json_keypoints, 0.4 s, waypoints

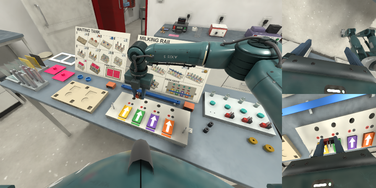R 470 8 100, -1 0 -100, -37 -93 0, 31. L 217 471 206, 0 0 -100, -19 -98 0, 110. Base. Head 0 45. Camera 110 0 474, 70 0 -71, 0 -100 0
{"right": {"points": [471.3, 8.1, 220.2, 479.8, 31.7, 100.1, 461.0, -15.6, 100.3]}, "left": {"points": [217.7, 471.0, 325.7, 204.8, 407.6, 205.6, 229.7, 535.2, 205.9]}, "base": [0.0, 0.0, 0.000], "head": [-0.002, 0.791]}

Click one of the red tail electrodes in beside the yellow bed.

{"right": {"points": [476.4, 49.5, 193.2, 484.0, 69.1, 73.3, 468.9, 30.9, 73.1]}, "left": {"points": [217.7, 471.2, 325.7, 204.8, 407.7, 205.6, 229.7, 535.3, 205.8]}}
